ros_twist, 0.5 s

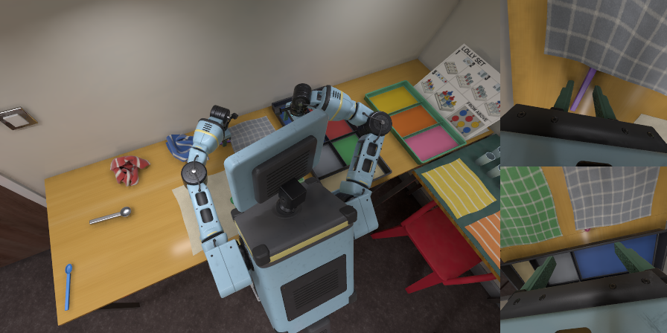R 506 -243 990, 0 0 -100, 100 0 0, 110. L 656 46 840, 0 0 -100, -100 -8 0, 36. Base. Camera -40 254 1943, 41 -22 -89, -41 -91 4

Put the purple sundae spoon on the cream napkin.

right_twist: {linear: {x: 0.000, y: 0.000, z: 0.000}, angular: {x: 0.00, y: 0.00, z: 0.00}}
right_gripper: {position: 0.110}
left_twist: {linear: {x: -0.001, y: -0.001, z: -0.008}, angular: {x: 0.00, y: 0.00, z: 0.00}}
left_gripper: {position: 0.037}
cmd_vel: {linear: {x: 0.000, y: 0.000}, angular: {z: 0.000}}
